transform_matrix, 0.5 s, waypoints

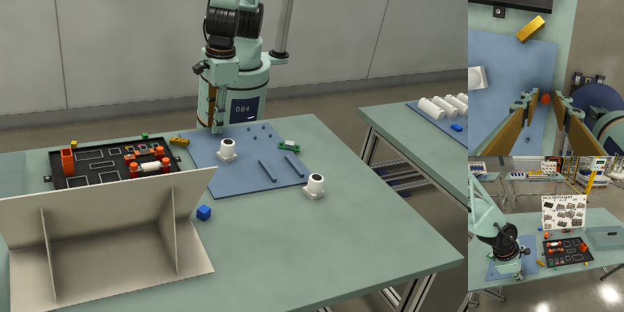R 438 -259 834, 0 0 -100, -100 0 0, 35. Base. Camera 1671 -790 1617, -74 37 -56, 38 92 10
matrix: -0.001 -1.000 0.003 0.438 -1.000 0.001 0.005 -0.259 -0.005 -0.003 -1.000 0.834; gripper: 0.035
base: 0.000 0.000 0.000

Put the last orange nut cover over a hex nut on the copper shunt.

matrix: -0.001 -1.000 0.005 0.438 -1.000 0.001 0.004 -0.260 -0.004 -0.005 -1.000 0.834; gripper: 0.000
